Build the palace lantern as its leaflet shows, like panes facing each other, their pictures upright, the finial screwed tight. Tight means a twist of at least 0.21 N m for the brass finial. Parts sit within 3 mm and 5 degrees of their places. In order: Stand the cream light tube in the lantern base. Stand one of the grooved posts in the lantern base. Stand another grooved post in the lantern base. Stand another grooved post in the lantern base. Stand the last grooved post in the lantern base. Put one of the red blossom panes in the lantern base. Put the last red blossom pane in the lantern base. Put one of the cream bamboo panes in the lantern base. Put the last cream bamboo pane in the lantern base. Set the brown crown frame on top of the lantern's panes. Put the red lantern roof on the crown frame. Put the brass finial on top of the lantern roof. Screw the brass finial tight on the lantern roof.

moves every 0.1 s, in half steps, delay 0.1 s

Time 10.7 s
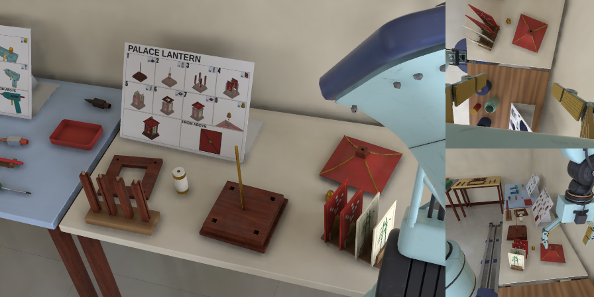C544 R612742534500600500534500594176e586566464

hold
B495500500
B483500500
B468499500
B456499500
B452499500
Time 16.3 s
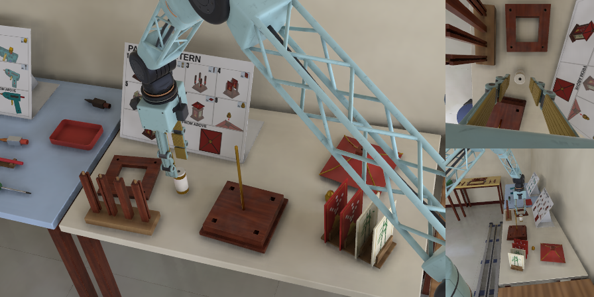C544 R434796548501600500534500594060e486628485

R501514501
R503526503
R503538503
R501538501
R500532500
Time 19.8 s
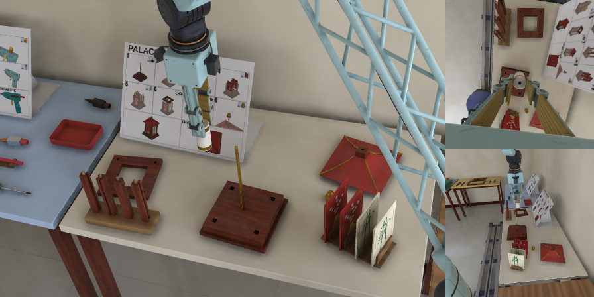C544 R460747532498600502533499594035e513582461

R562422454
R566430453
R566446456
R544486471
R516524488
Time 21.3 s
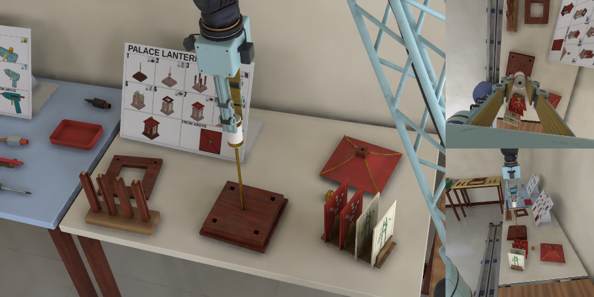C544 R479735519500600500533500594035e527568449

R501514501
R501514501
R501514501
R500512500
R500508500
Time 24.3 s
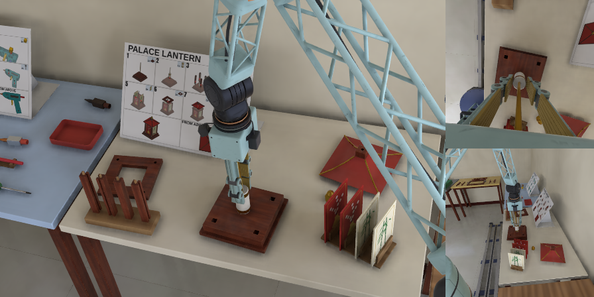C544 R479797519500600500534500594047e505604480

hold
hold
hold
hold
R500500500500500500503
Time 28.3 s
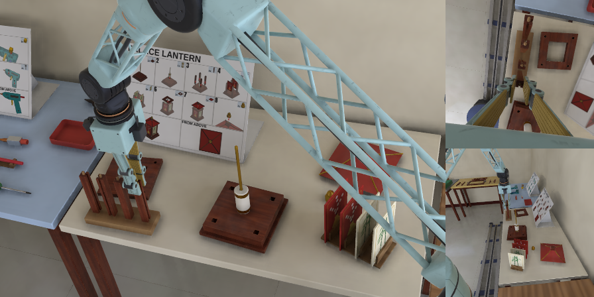C544 R412785519500600500528500596019e474617465

hold
hold
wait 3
R503478500
R508456500
R535440493500502500500
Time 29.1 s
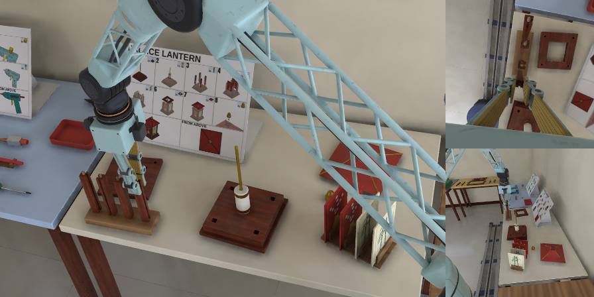C544 R412784520500600500528500596019e475616464

R567444488499506499500
R591460484497508500500
R605476482499508499500
R612488481497508497500
R616486479496508496500
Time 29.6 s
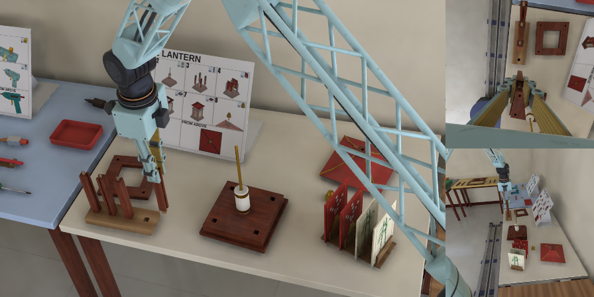C544 R430772517498600501533500594019e488599461

R615486478496508496500
R606490478497508494500
R575500483
R541512491
R514514497497502494500
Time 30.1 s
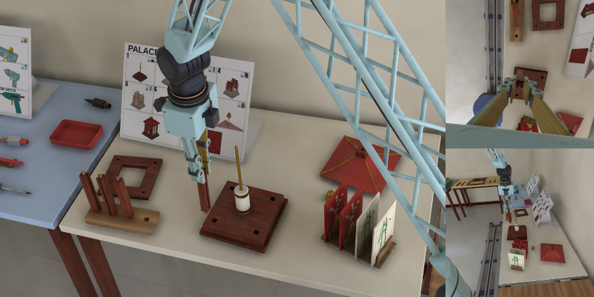C544 R458769511498600500539500592019e503588461

R503510503
hold
hold
R500500500501500501500
hold
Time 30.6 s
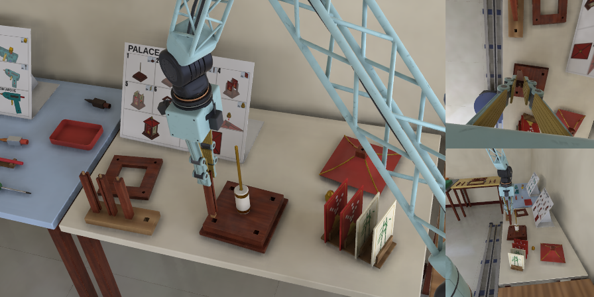C544 R459772511500600499540501592019e502589462

hold
R500514500
R499528501500498500500
R499530504
R499520501
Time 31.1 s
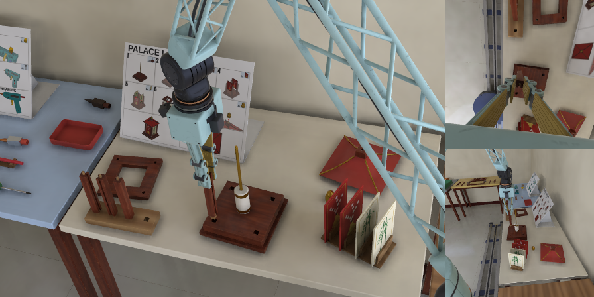C544 R459775511500600499539501592019e501591463

R500514500
R499518499
R499520499
R497520500
R499512501
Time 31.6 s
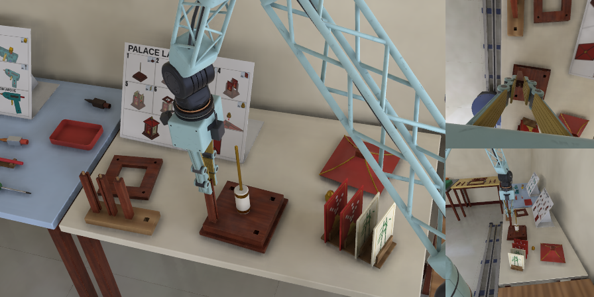C544 R459780511500600500539500592019e499594466

hold
hold
R500508500500500500519
hold
hold
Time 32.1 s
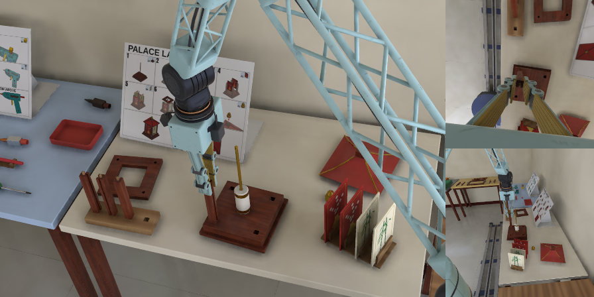C544 R459781512500600499539501592019e498595466

hold
hold
hold
R500490500
R499470499
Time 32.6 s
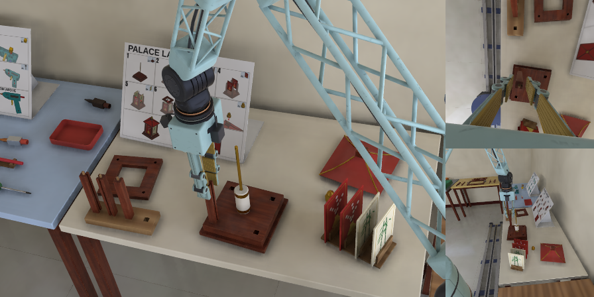C544 R459782512500600499539500592038e498596466

R487448501
R469432505500498500500
R442444512500496500500
R413472517500496500500
R395498521499494499504
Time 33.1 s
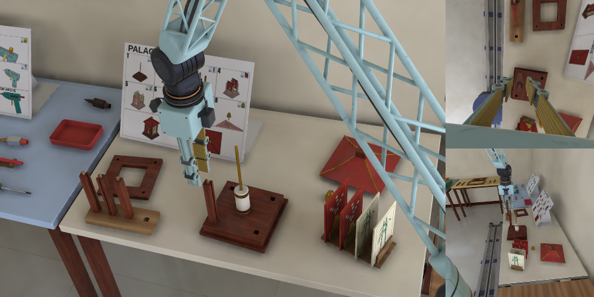C544 R453769513499600500538500593038e500589460

R391504522499494499500
R391498522501494501500
R388496519501494504500
R388496519501494504500
R391498519501494504500
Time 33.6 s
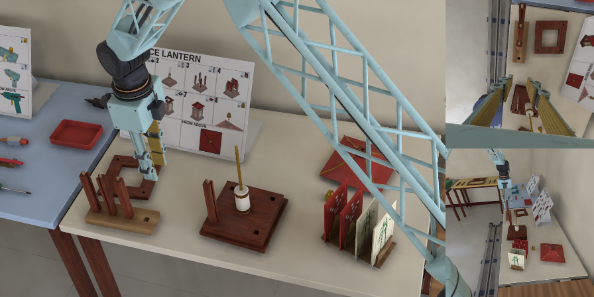C544 R424767518501600499533500594042e485601460

R402504520501496504500
R416516520501496504500
R442526515501496504500
R473536509
R494532503
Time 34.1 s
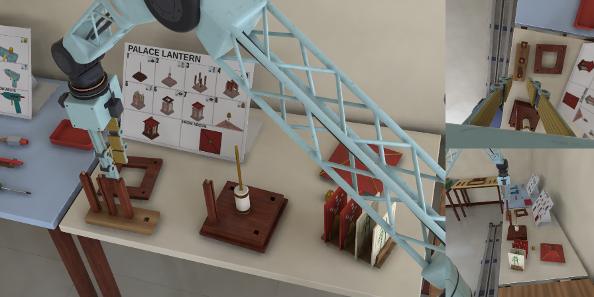C544 R401769522502600499529501596042e473616462

hold
hold
R500498500501500501500
R500502500
R500510500
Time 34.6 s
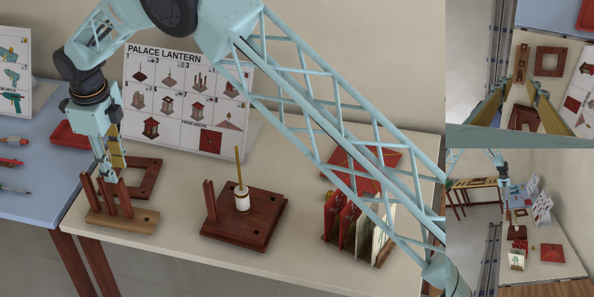C544 R400773523500600499528501596042e472618463

R501522499
R500536497
R499546499
R499544499
R499534499
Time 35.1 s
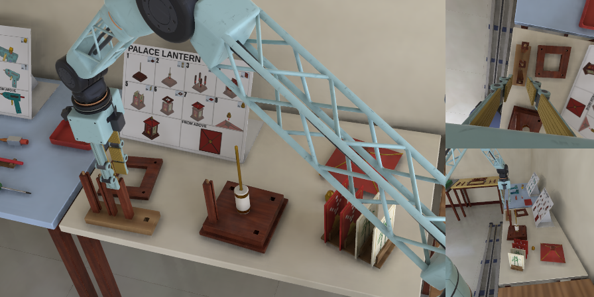C544 R400780523500600499528501596042e470621464

R499518499
R500506500
hold
hold
R499500501500500500460
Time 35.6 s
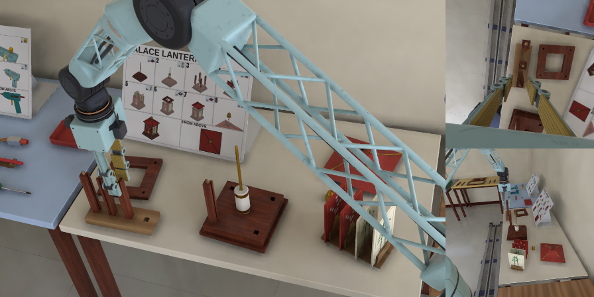C544 R400785522500600499528501596042e469624465

R499500501500500500460
R500500500500500500460
R501500499500500500467
hold
hold
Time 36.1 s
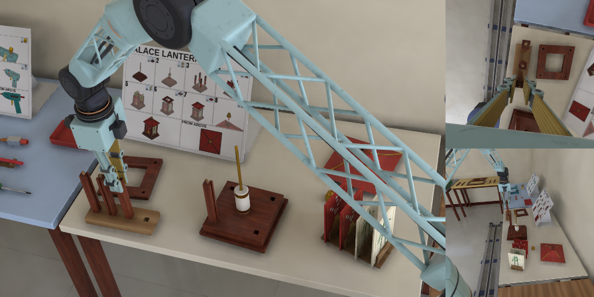C544 R400785522500600499528501596019e469624465

hold
hold
R500480500
R504458499
R527440485500502500500
R556444471
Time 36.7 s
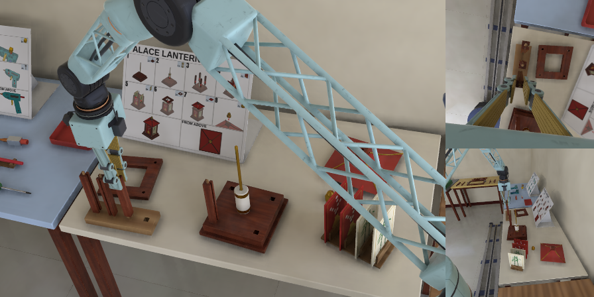C544 R400781522500600500528500596019e470621464

R581460460499502499500
R595476455499504499500
R601490452
R601490449496504496500
R598490452494504494500
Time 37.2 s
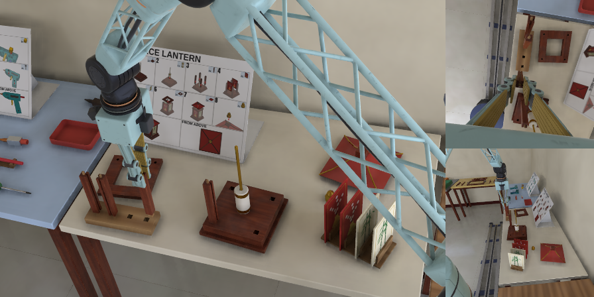C544 R421772512497600501531499595019e483601458

R598492455496504493500
R601492458497504494500
R602496459496504496500
R607496464496504496500
R607496472497504497500
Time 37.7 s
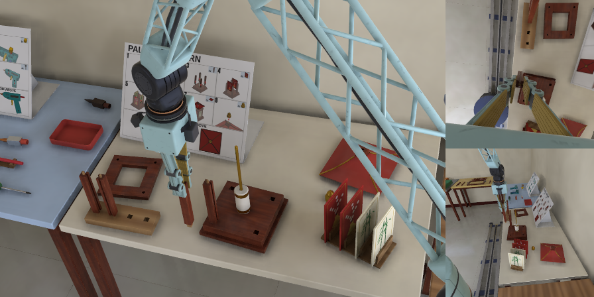C544 R448770500498600501535500594019e496587454

R608496482499504496500
R608494493497504494500
R605496507497504494500
R597496517499504496500
R570510515499504496500
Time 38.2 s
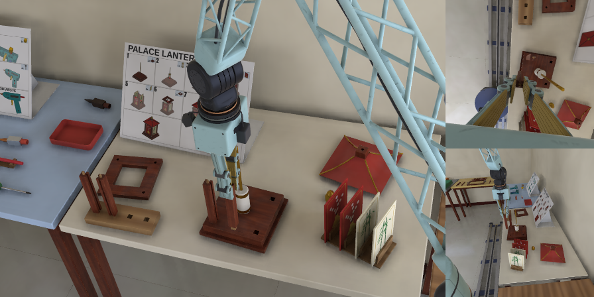C544 R476768497498600500538500593019e511579455

R539522509
R515522504
R504512501
hold
R499502501
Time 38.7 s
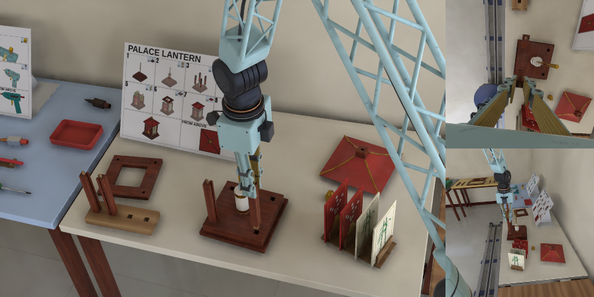C544 R487772499500600499540501592019e515580460

hold
hold
R499514501
R496526501
R496528501
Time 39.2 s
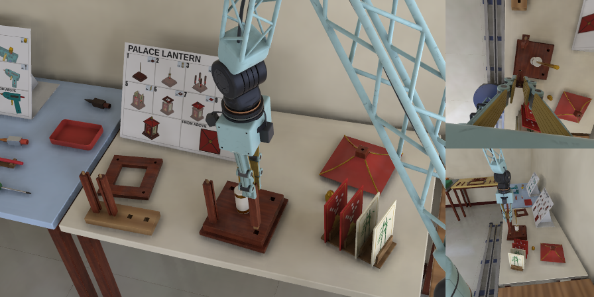C544 R487773499500600500540500592019e515581461

R499518499
R500514500501500501500
R500516500
R499518501
R499516501
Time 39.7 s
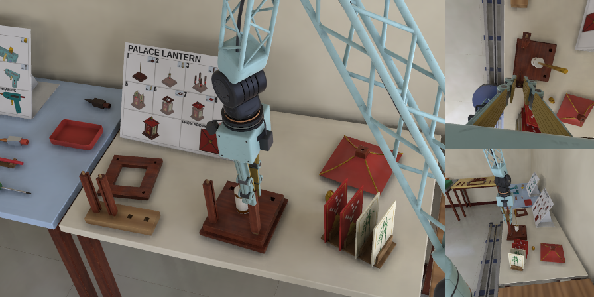C544 R486779499500600500539500592019e512585464

R500510500
R500504500
hold
hold
R500504500500500500519
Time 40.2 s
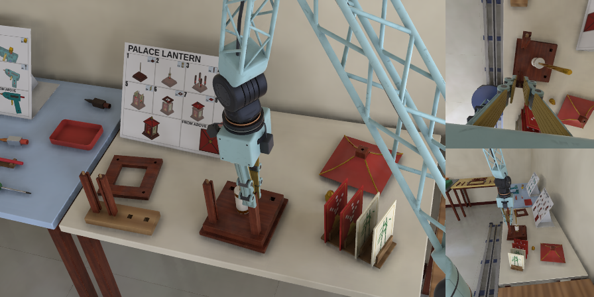C544 R486781499500600500539500592019e511586465

hold
hold
hold
hold
hold
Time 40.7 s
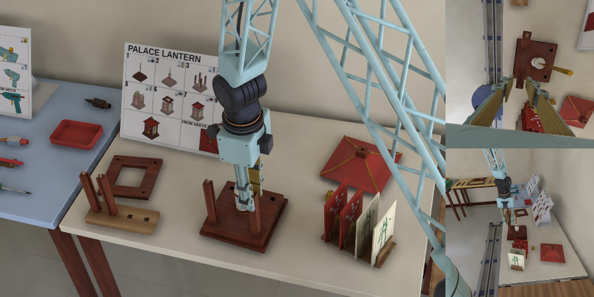C544 R486781499500600500539500592038e511586466

R500490500
R500472500
R494450497
R483430497
R458432494500498500500
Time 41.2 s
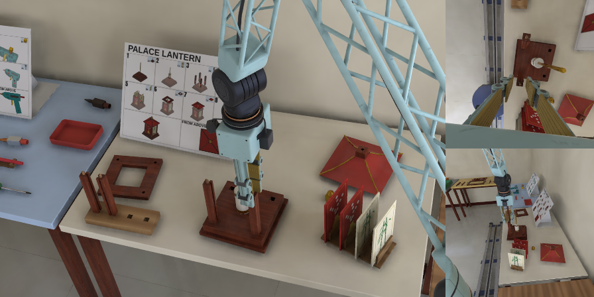C544 R486775499500600500539500592038e513582462

R425456489499496499500
R400484488499496499504
R391498494499496499500
R394502503499496501500
R394508514500496503500
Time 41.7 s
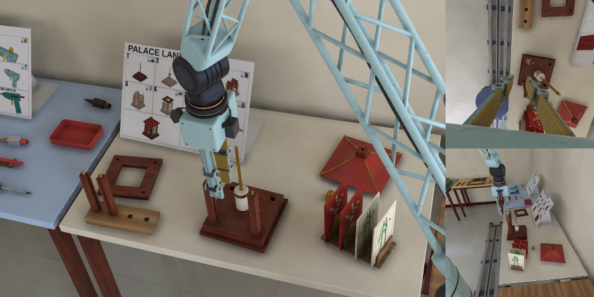C544 R466765497501600500537499593039e506579452

R396508525500496503500
R400508532499496504500
R406508541
R410510542501496504500
R407510542
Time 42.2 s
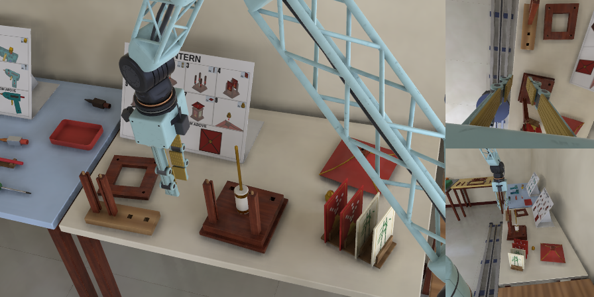C544 R439766504501600499534501594042e492590454

R400510544501496504500
R396510545
R396510542501496504500
R396510542
R399512545504496504500
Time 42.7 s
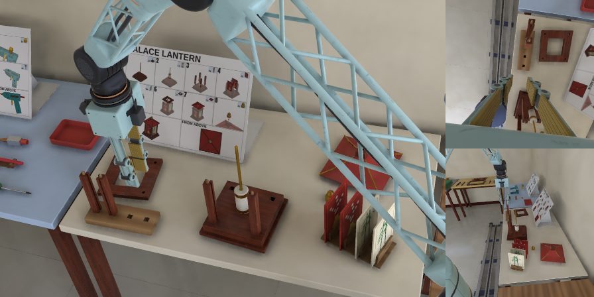C544 R413768514502600498531501595042e479606458

R402514548
R409512549503498506500
R430516540503498506500
R463524522
R486522508
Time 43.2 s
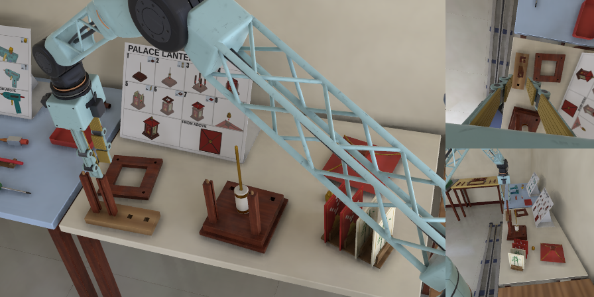C544 R389771526502600498528501596042e467626463

hold
R501504501
hold
hold
R500512500
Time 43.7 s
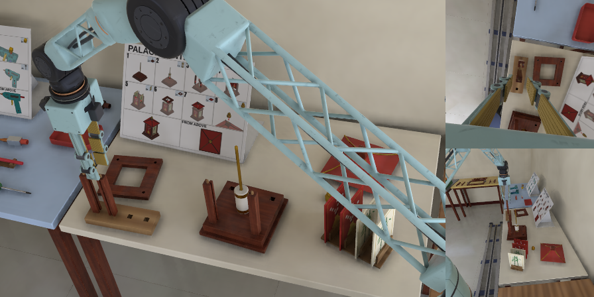C544 R388774527500600499528501596042e466628464

R500528497
R501544496
R503546497
R503538497
R501528499
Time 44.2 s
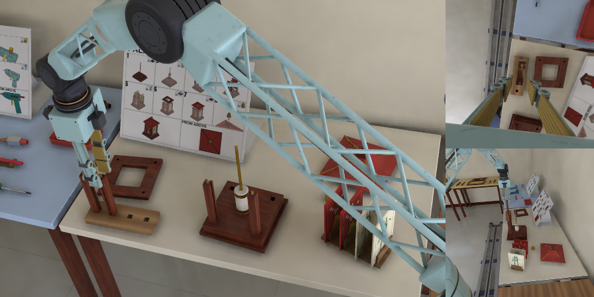C544 R388781526500600499528501596042e464631465

R501512499
hold
R500498500
R500500500500500500460
R500500500500500500460
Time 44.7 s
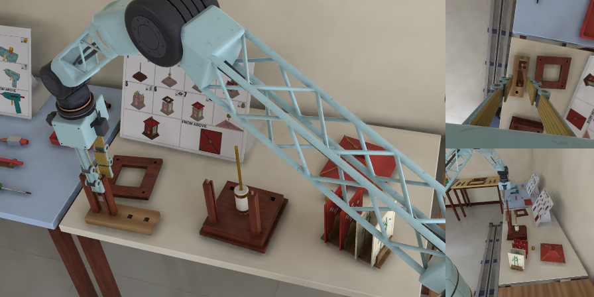C544 R388785526500600500528500596042e464633466

R500500500500500500460
R500500500500500500464
hold
hold
hold
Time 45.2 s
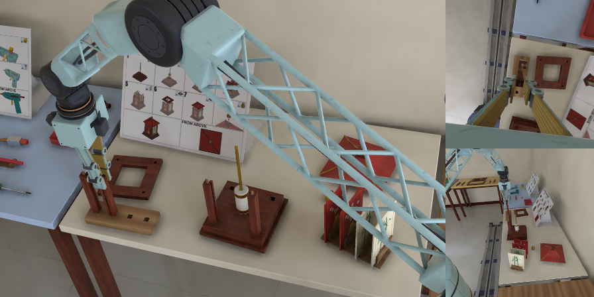C544 R388785526500600500528500596019e464633466

hold
R500480500
R507458502
R534442512
R565446524500502500500
R591462528
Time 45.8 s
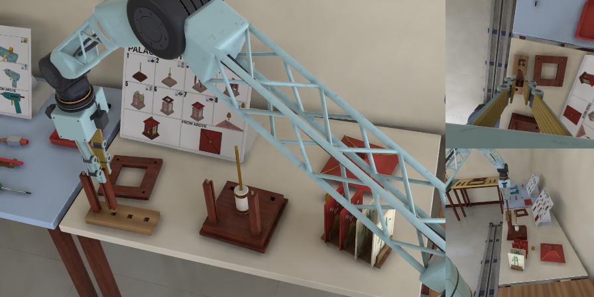C544 R391778527500600501528500596019e467627465

R606478529499504499500
R610492530497504497500
R610494530
R607494533499502496500
R606496531499504496500
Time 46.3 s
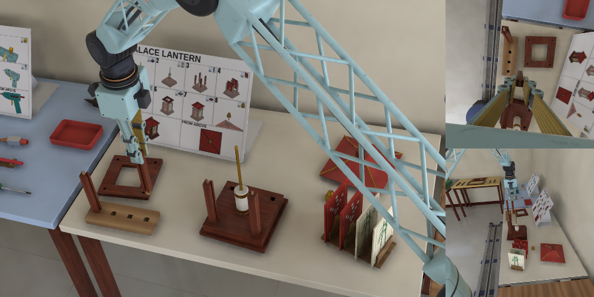C544 R418772535498600500531501595019e483612470

R604494533
R606494531499504496500
R608492531
R610492527500502497500
R612494515500504497500
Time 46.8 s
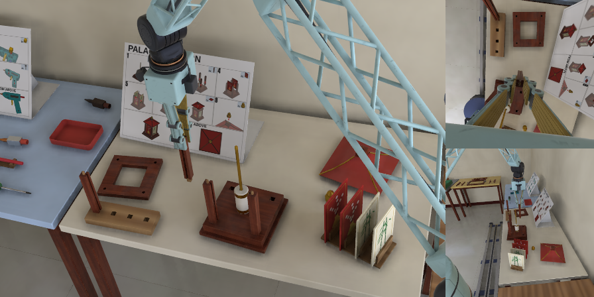C544 R446770544498600499534501594019e499604476

R612496500
R608494485500504497500
R604494472
R601490455499504496500
R597490442
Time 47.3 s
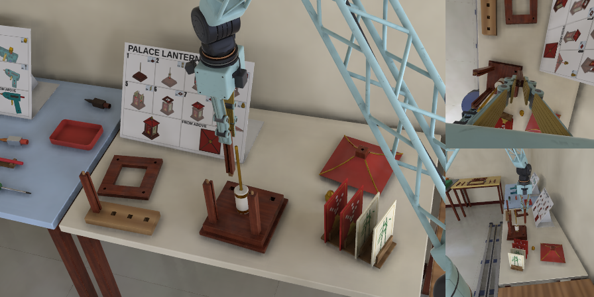C544 R475769543498600500537501593019e516594478

R589490431497504494500
R576494432
R553508451
R533520474
R513522490
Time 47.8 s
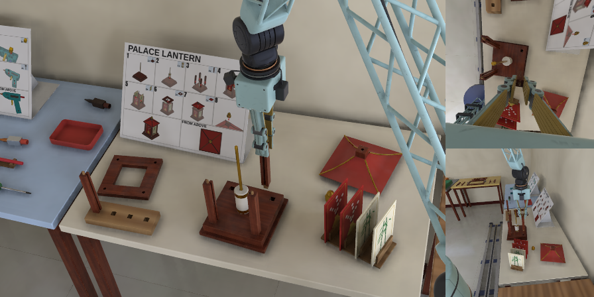C544 R497768528498600501539499592019e527583472

R503514497
hold
hold
hold
R499514499
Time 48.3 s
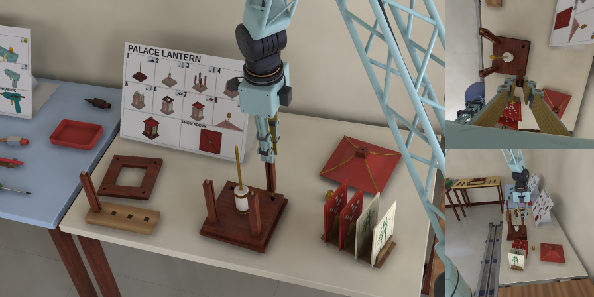C544 R499771527500600499539500592019e526585474

R501528499500502500500
R500530500
R501520501
R501514501
R501518501
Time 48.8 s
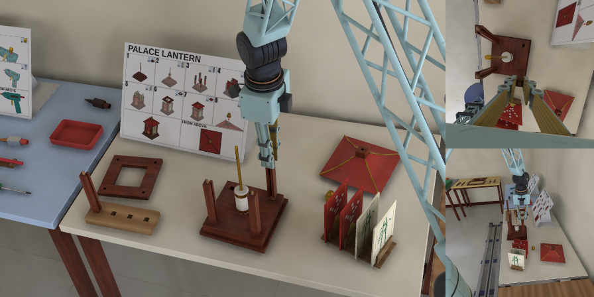C544 R499776527500600499540501592019e525588477

R501520499
R500520497
hold
R500502500
hold
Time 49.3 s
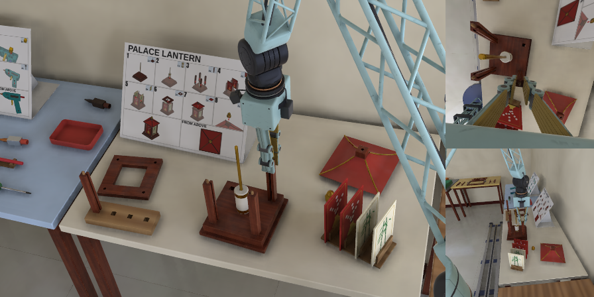C544 R499780526500600500540500592019e524591479

hold
R500504500500500500519
hold
hold
R500500500
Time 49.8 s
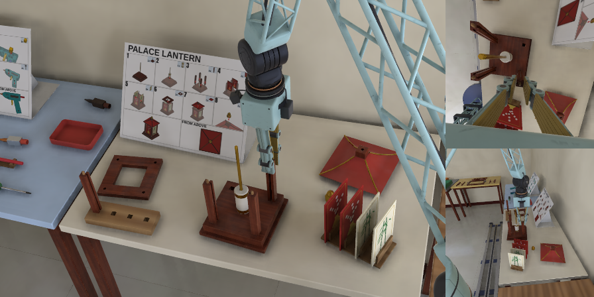C544 R499781527500600500540500592028e524591479

hold
hold
R500488500
R500468500
R499442499
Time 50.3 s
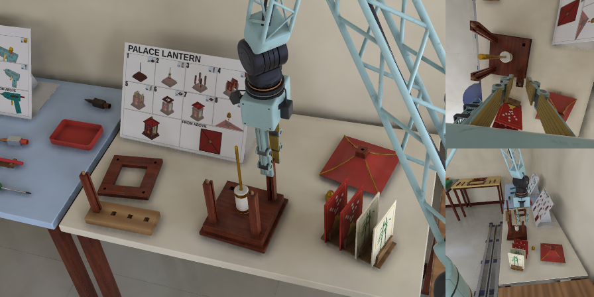C544 R499780527500600500540500592038e524591479

R496416499500498500500
R492400500
R486394500
R467402501497498500500
R445416501497496500500
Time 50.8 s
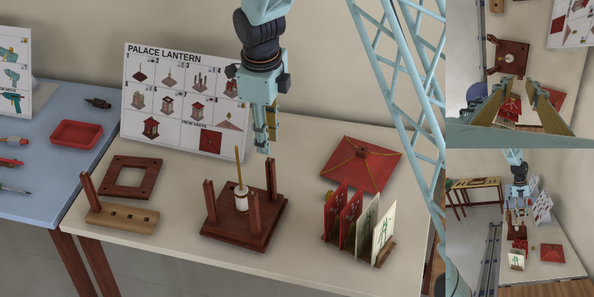C544 R497758526499600501539499592038e530577465

R422442503499496499504
R407470507499496499500
R395498507
R391518505499498501500
R390526504499496501500
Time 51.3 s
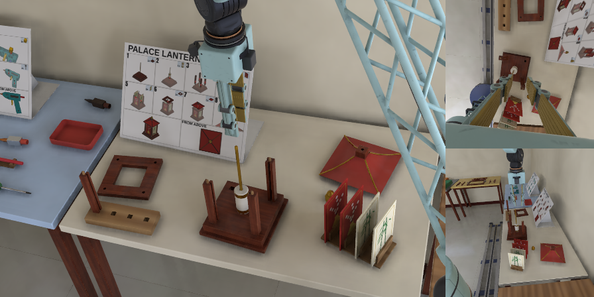C544 R477744527500600500536500593042e522575458

R390526504
R390526504
R391528502501498504500
R392530504
R390534504501498504500
